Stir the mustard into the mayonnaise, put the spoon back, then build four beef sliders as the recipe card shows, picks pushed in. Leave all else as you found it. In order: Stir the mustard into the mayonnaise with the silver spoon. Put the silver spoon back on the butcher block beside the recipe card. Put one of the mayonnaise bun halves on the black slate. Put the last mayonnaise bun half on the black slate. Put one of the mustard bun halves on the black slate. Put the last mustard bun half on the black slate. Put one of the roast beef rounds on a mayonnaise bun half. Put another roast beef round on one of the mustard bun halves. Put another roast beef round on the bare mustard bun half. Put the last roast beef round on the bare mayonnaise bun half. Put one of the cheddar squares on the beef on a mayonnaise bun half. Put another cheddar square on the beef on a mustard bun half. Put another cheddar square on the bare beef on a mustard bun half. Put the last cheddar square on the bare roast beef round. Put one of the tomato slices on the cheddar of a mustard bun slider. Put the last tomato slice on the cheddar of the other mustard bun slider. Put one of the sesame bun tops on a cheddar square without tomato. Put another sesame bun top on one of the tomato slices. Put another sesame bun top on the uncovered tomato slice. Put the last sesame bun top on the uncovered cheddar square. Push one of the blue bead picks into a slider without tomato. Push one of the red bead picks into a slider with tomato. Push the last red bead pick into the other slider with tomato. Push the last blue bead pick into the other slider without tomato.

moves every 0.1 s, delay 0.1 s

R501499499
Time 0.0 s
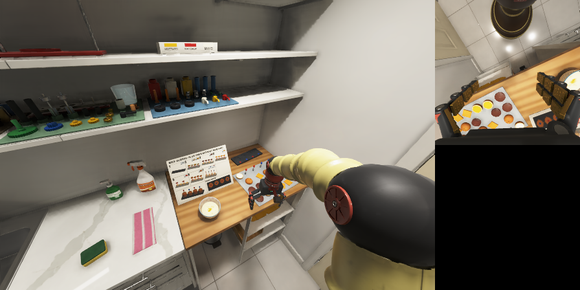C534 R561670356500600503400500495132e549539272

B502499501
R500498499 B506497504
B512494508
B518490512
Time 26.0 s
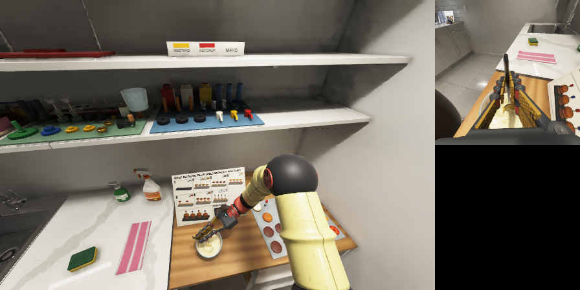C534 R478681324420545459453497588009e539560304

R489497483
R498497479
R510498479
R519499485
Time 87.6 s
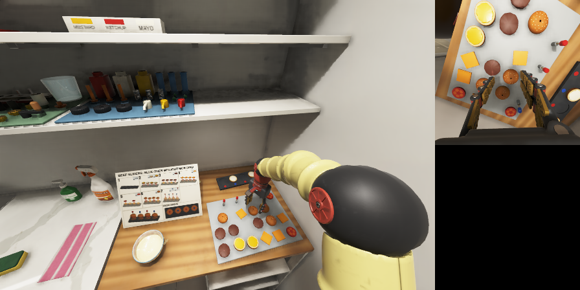C534 R548674354502600503436499577065e545541270

R491505446498508500500
R491507446499508500500
R492511451499507501500
R493515459499505501500
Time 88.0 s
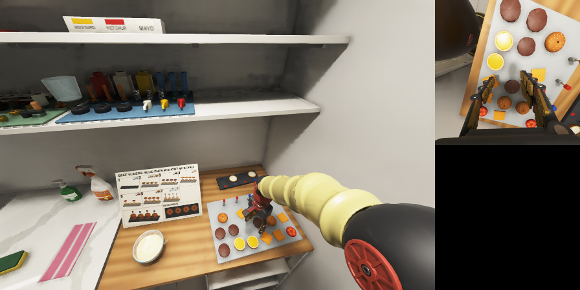C534 R543678332502600503445499583065e545538254

R496517473499503500500
R498516486
R500513494
R500508498
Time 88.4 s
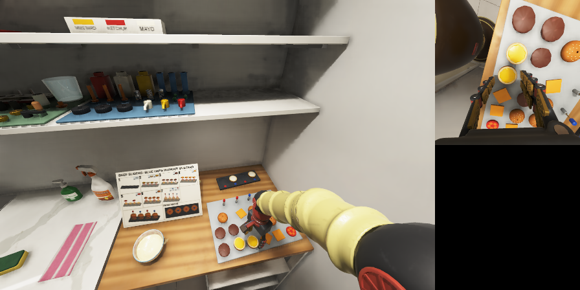C534 R542685324503600502447500585065e544539254

hold
R501499499
hold
hold
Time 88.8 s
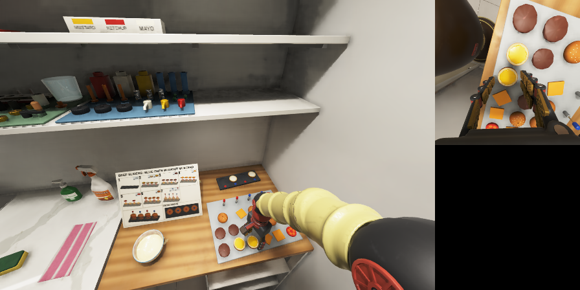C534 R542686324502600502447500585065e544539255

hold
R501499499
R501499499
R501500499
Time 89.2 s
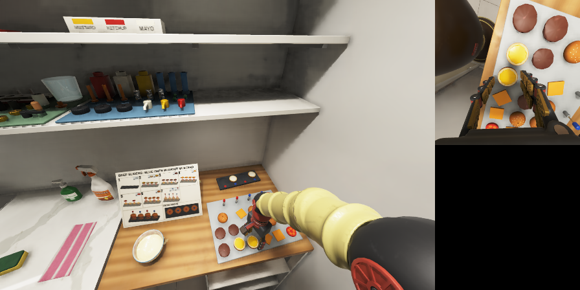C534 R542686324502600502447500585065e544539255

hold
hold
hold
R502504500
